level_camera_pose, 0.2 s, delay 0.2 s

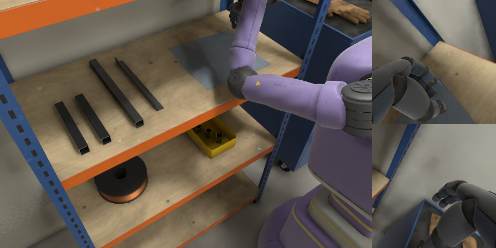R 441 355 1115, -1 100 0, -43 0 90, 83, tips 17 -11 104, 26 92 107, 7 92 107. L 191 588 1010, 0 100 -1, 40 -1 -92, 16, tips 16 -25 106, 26 -56 107, 7 -56 107. Camera 1596, 0 74 68, 100 0 0
R610589529499600500457500590083t500500500i500500500m500500500 L548647502500600499540499408016t500500500i500500500m500500500

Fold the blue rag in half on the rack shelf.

L542649514499600500550501413024t501505500i500497500m500496500
